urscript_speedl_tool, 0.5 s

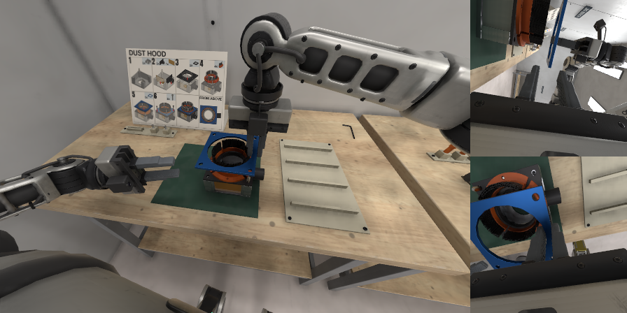R 47 251 271, 1 100 1, 99 -1 -16, 11. L -143 267 231, 99 0 11, 0 -100 0, 30. Base. Head 17 45. Camera 401, 0 71 71, 100 0 0

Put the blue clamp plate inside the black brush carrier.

speedl(in_tool([0.000, -0.002, 0.005, 0.00, 0.00, 0.00]), a=5) # right
rq_move(255) # right
speedl(in_tool([0.001, -0.001, 0.052, 0.00, -0.02, 0.00]), a=5) # left
rq_move(204) # left
set_base([0.000, 0.000, 0.000])
set_head([0.00, 0.00])
